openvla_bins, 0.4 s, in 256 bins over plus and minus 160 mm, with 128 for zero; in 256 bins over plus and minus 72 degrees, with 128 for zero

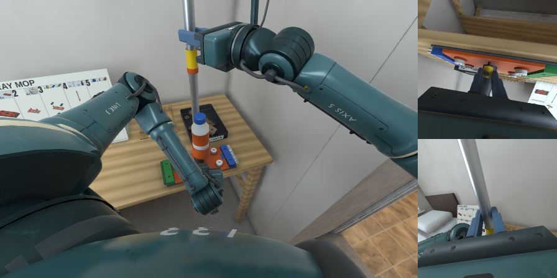R -40 -218 362, -73 -47 50, 68 -52 51, 21. L -24 104 622, -10 -18 98, -99 8 -8, 19. Base. Head 32 46. Camera 566, 0 -70 -72

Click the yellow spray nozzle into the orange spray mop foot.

128 128 128 128 128 128 0 128 133 133 128 128 128 0 128 128 128 128 128
